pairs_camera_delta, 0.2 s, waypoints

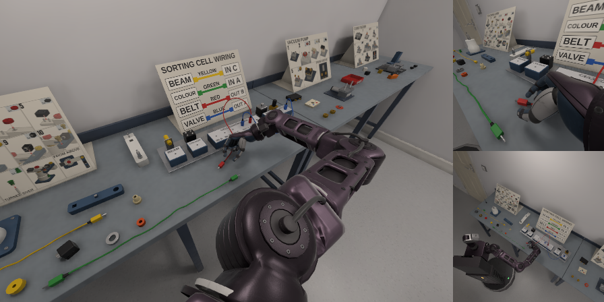R 13 19 624, -40 91 8, -82 -40 41, 16, tips 13 20 104, 13 59 105, 6 37 62, -9 34 55, -18 33 50. Base. Head -68 44. Camera 497, 0 -72 -70

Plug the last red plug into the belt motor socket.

position x=+0 y=+0 z=+0 rotation rx=-0.1 ry=+0.3 rz=-0.3 grip=-1 thumb thumb_x=+0 thumb_y=+0 thumb_z=+0 index index_x=+0 index_y=+0 index_z=+0 middle middle_x=+0 middle_y=+0 middle_z=+1 ring ring_x=+0 ring_y=+0 ring_z=+0 little little_x=+0 little_y=+0 little_z=+0 | base forward=+0 left=+0 turn_left=+0.0
